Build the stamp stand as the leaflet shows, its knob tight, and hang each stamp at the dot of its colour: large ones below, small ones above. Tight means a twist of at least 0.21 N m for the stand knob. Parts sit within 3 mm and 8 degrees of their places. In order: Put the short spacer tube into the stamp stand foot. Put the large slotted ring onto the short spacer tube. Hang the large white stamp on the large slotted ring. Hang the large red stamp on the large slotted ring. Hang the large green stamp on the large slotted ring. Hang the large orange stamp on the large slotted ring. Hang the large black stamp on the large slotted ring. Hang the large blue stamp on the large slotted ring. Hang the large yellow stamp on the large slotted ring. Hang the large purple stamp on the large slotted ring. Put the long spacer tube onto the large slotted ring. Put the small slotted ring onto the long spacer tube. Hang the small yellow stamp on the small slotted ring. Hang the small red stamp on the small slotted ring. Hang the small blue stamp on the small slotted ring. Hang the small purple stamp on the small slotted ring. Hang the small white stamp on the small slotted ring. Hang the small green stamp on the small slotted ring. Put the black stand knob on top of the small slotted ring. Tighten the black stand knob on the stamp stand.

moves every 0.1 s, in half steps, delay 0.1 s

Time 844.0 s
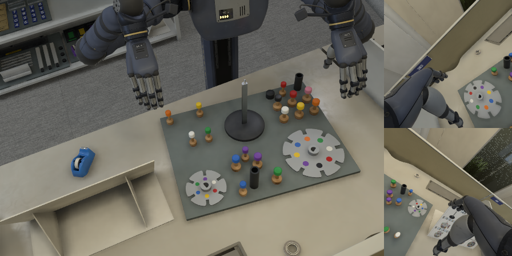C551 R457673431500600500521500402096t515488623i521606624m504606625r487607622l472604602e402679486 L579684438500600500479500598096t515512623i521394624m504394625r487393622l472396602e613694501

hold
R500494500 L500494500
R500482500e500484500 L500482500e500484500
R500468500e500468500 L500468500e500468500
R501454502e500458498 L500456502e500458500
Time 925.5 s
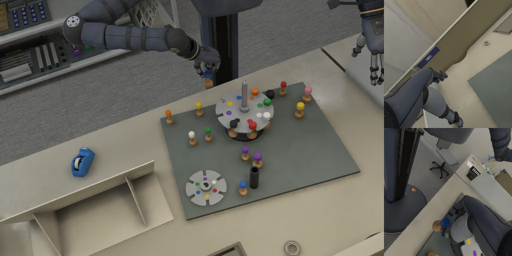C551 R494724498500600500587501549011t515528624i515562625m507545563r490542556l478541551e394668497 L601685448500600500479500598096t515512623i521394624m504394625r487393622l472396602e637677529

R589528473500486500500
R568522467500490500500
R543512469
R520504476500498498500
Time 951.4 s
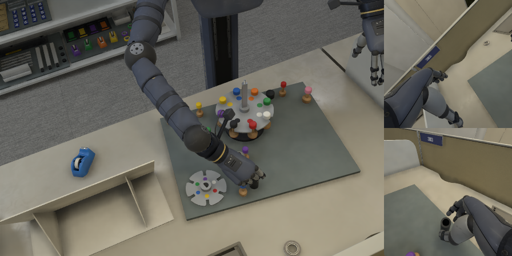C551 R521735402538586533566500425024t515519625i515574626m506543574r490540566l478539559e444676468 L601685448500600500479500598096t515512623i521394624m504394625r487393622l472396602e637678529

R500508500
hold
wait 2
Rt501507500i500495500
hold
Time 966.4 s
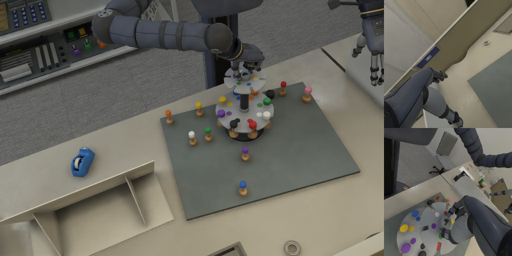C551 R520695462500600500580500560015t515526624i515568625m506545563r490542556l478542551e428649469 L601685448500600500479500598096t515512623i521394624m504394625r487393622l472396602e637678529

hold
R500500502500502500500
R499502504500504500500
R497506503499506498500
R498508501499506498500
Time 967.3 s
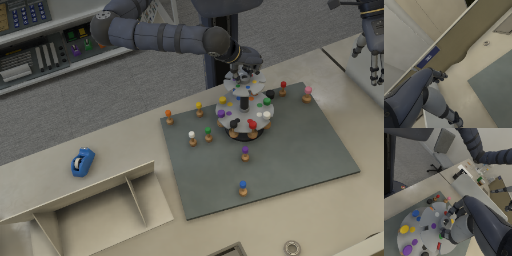C551 R520700463501600499582499557015t515526624i515568625m506545563r490542556l478542551e426651470 L601685448500600500479500598096t515512623i521394624m504394625r487393622l472396602e637678529

R500514500
R500510500
R500506500
hold
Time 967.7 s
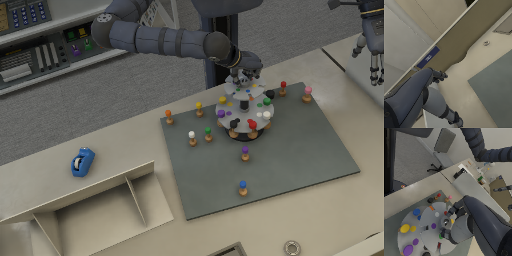C551 R520703463501600499582499557015t515526624i515568625m506545563r490542556l478542551e426653470 L601685448500600500479500598096t515512623i521394624m504394625r487393622l472396602e637678529

hold
hold
R500502500500498500500
R500506500500496500500
R500508502500494500500
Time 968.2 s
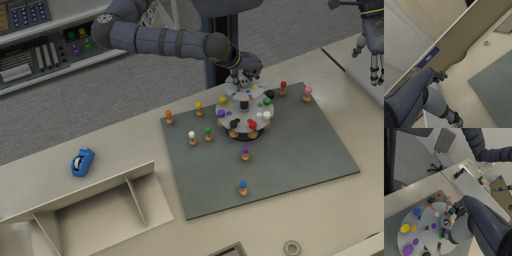C551 R520704463501600499582499558015t515526624i515568625m506545563r490542556l478542551e426653470 L601685448500600500479500598096t515512623i521394624m504394625r487393622l472396602e637678529

R500506502500494500500
R500504500500494500500
R500504500
hold
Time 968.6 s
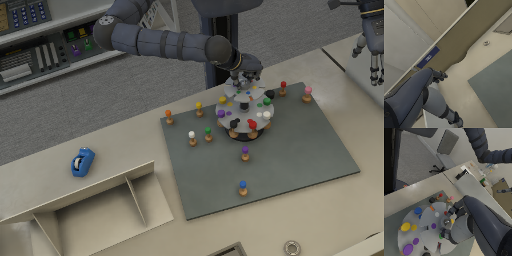C551 R520705463501600500579499561015t515526624i515568625m506545563r490542556l478542551e427654470 L601685448500600500479500598096t515512623i521394624m504394625r487393622l472396602e637678529

hold
Rt501511498i501490498
Rt500499500i500499500
Rt500498500i500501500
Rt500497500i500503500
Rt500497500i500504500
Rt500494500i500507500m500499503r500499502l500499501
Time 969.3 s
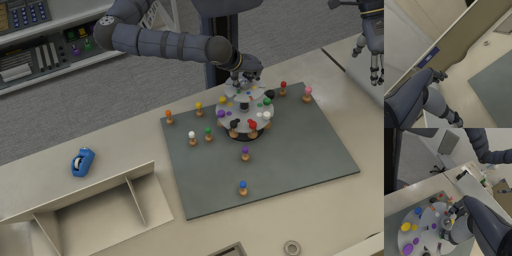C551 R520705463501600500579499561019t515523624i515570625m506545563r490542556l478542551e427654470 L601685448500600500479500598096t515512623i521394624m504394625r487393622l472396602e637678529

Rm500499506r500497503l500499503
Rm500500506r500499506l500499503
Rm500500506r500499504l501499506
Rm500500505r500500503
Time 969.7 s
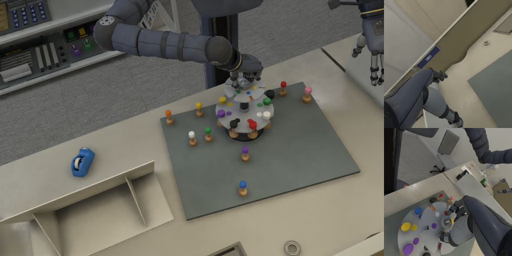C551 R520705463501600500579499561028t515517624i515577625m506544568r490540560l478541554e427654470 L601685448500600500479500598096t515512623i521394624m504394625r487393622l472396602e637678529

R500488500m500500504r500500502l501499504
R500466500r500500502e502478500
R493450504r500500502e495470503
R479444511m500500501r500500502l500500501e477472511
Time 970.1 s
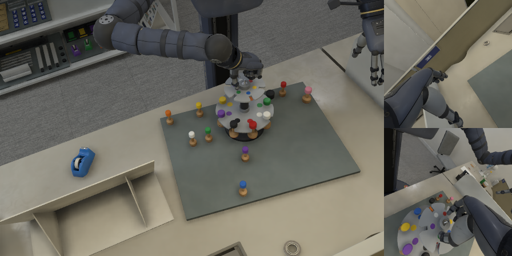C551 R520700463501600499579499561028t515517624i515577625m506544573r490540564l479539559e427650470 L601685448500600500479500598096t515512623i521394624m504394625r487393622l472396602e637678529

R454462519r500500502e458484520
R425492529500502500500
R409524535502504500500
R413544534
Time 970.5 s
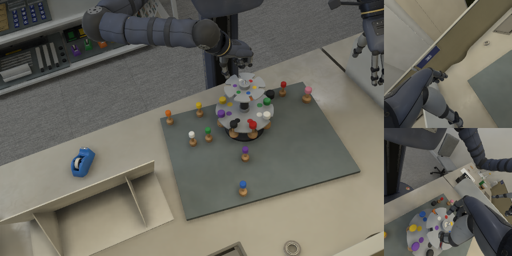C551 R510694467501600499579500561028t515517624i515577625m506544574r490540566l479539560e417649474 L601685448500600500479500598096t515512623i521394624m504394625r487393622l472396602e637678529

R424564531501502502500
R438580526501504502500e448522545
R447588522
R450590520500502500500
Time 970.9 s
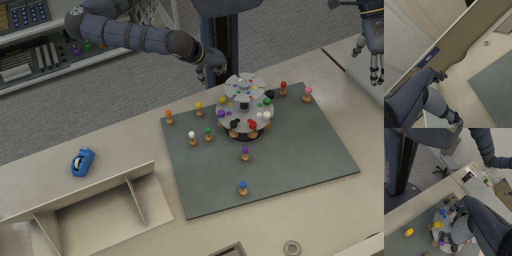C551 R493708474501600500581500558028t515517624i515577625m506544574r490540566l479539560e402654486 L601685448500600500479500598096t515512623i521394624m504394625r487393622l472396602e637678529

R454588519
R461584517500502502500
R472570512
R486548505
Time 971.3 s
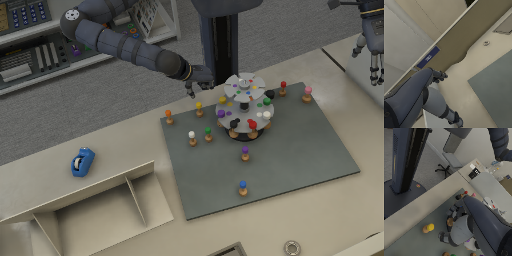C551 R482729478500600500582500557028t515517624i515577625m506544574r490540566l479539560e395662494 L601685448500600500479500598096t515512623i521394624m504394625r487393622l472396602e637678529

R496528501
R500516500
R500508500
hold
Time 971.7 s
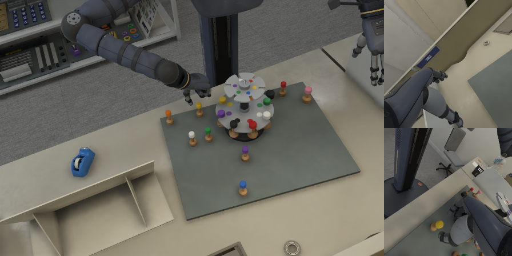C551 R481735479500600500582500557028t515517624i515577625m506544574r490540566l479539560e395663494 L601685448500600500479500598096t515512623i521394624m504394625r487393622l472396602e637678529

hold
R500514500500502498500t500504500i500495500
R500530502t500505500e503504497
R500530502t500505500i500495500
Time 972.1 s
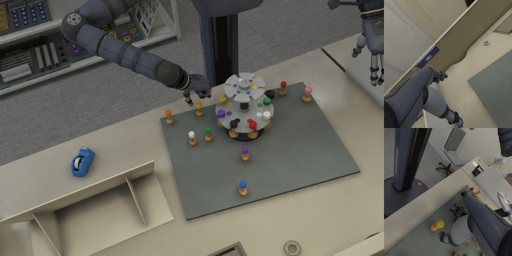C551 R481738479501600500583499556025t515519624i515574626m506544574r490540566l479539560e396664494 L601685448500600500479500598096t515512623i521394624m504394625r487393622l472396602e637678529

R500520500t500501500
R500514500t501507499i501491499m500500499r500500499l500500499
R500508500t500502499i500496499m499500500r500501500l501500500
R500504500t500510498i501490498m500500498r500500498l500500498
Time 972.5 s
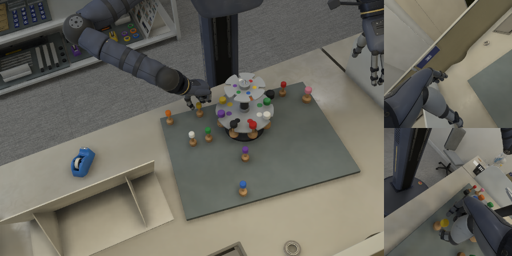C551 R481742479501600500583499556016t515524624i515567625m506544574r490540566l479539559e396665493 L601685448500600500479500598096t515512623i521394624m504394625r487393622l472396602e637678529

Rt499498501i499504501m500500501r500500501l500500501
Rt500497501l500500501
Ri499506501
Rt500504500i500495500
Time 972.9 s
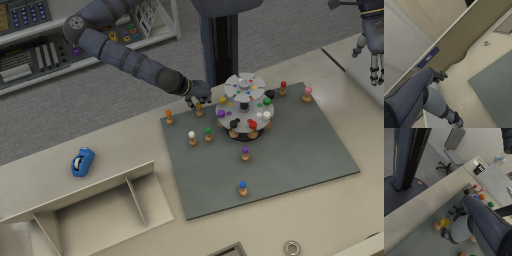C551 R481742479501600500583499556017t515524624i515569626m506544574r490540566l479539560e396665493 L601685448500600500479500598096t515512623i521394624m504394625r487393622l472396602e637678529

hold
Rt500506500i500494500
Rt500504500i501494500
Rt500504500i501494500
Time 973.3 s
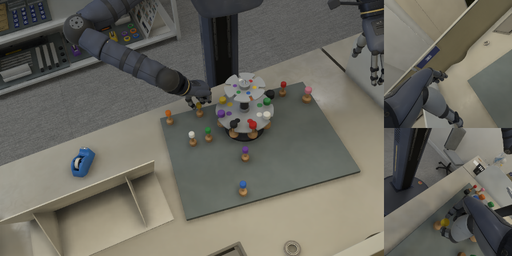C551 R481742479501600500583499556010t515529624i515564626m506544575r490540566l479539560e396665493 L601685448500600500479500598096t515512623i521394624m504394625r487393622l472396602e637678529

Rt500499500i500498500
Rt500505499i500494498m500500499r500500499l500500499
Rt501511497i501489496m500500497r500500497l500500497
R500496498t501516495i502486495l501500497
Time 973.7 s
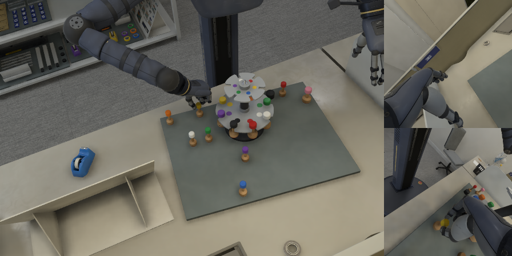C551 R481742479501600500583499556008t515529625i515561626m506544574r490540566l479539559e396665493 L601685448500600500479500598096t515512623i521394624m504394625r487393622l472396602e637678529

R504478493t502515495m500500497r500500497
R509454482t502516495i502486495m500500497r500500497l501501497
R516438461m500500497
R525428440t502514496m500500497r500500497l500500498
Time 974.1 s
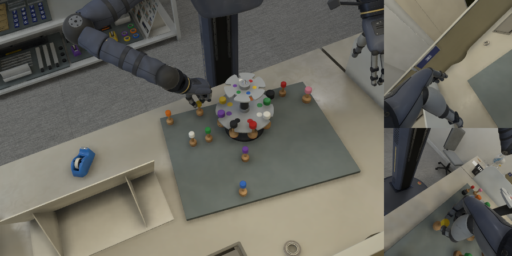C551 R482735476501600500583499556006t515531624i516560625m506544570r490540562l479540556e397663492 L601685448500600500479500598096t515512623i521394624m504394625r487393622l472396602e637678529

R530424429m500500497r500500497l500500498
R530422429e539474460
R528422431t502515496m500500497r500501497l500501498e541470461
R528422431e545470460
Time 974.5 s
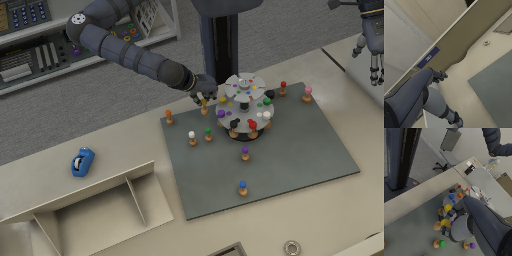C551 R488718461501600500583499556006t515531624i516560625m507544567r490540559l479540553e405658483 L601685448500600500479500598096t515512623i521394624m504394625r487393622l472396602e637678529

R532424430m500500497l500501498
R536426429
R548434432m500501498r499501499l500501499
R561446437
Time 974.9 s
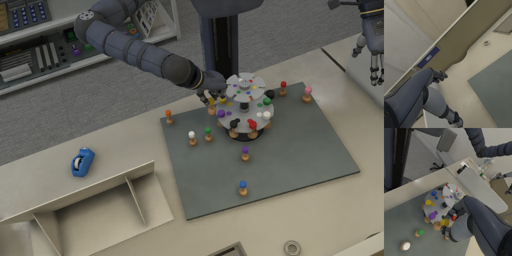C551 R496702445501600500583499556006t515531624i516560625m507544564r490541557l478541551e417652474 L601685448500600500479500598096t515512623i521394624m504394625r487393622l472396602e637678528

R580464444e594478455
R594482455r500502499
R601494474
R605500493
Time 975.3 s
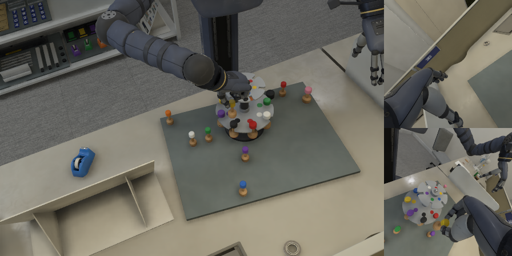C551 R514695434501600501583499556007t515531624i516560625m507545563r490543556l478542551e438650466 L601685448500600500479500598096t515512623i521394624m504394625r487393622l472396602e637678529

R605500516e580496485
R600504537e564494491
R582512560e543498494
R561522577498500500500e517502498
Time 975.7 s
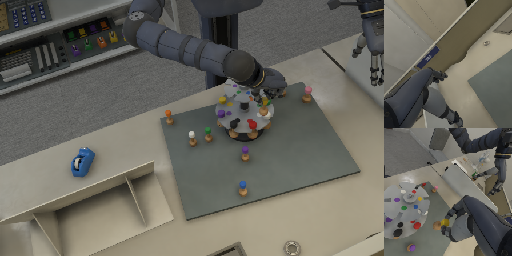C551 R536695438500600500583500556007t515531624i516560625m507545563r490543555l478542551e453649463 L601685448500600500479500598096t515512623i521394624m504394625r487393622l472396602e637678529

R527532583e485508500
R499534580e462510503
R479530559e462510503
R473516533
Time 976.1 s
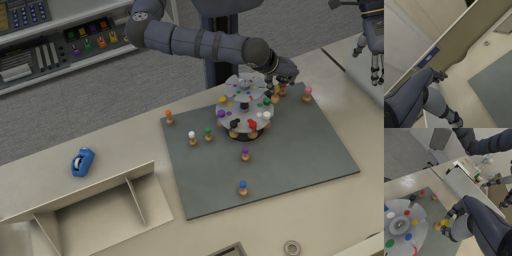C551 R542702454500600500583501556007t515531624i516560625m507545563r490543555l478542551e450650464 L601685448500600500479500598096t515512623i521394624m504394625r487393622l472396602e637678529

R480506514
R486504505
hold
hold
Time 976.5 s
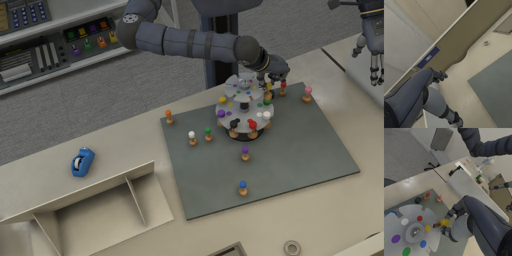C551 R537704458500600500583500556007t515531624i516560625m507545563r490543555l478542551e444651465 L601685448500600500479500598096t515512623i521394624m504394625r487393622l472396602e637677529

hold
R491498504
R484498508499500498500
R475498508
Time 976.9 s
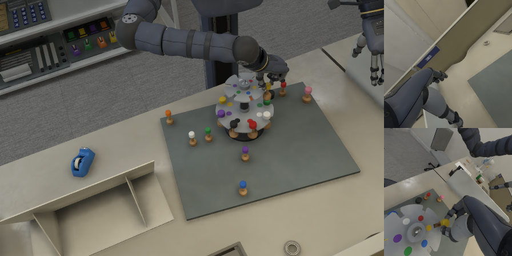C551 R536704459500600500583500556007t515531624i516560625m507545563r490543555l478542551e442651465 L601685448500600500479500598096t515512623i521394624m504394625r487393622l472396602e637677529

R474500506
R481504503
R491506504
R498506501
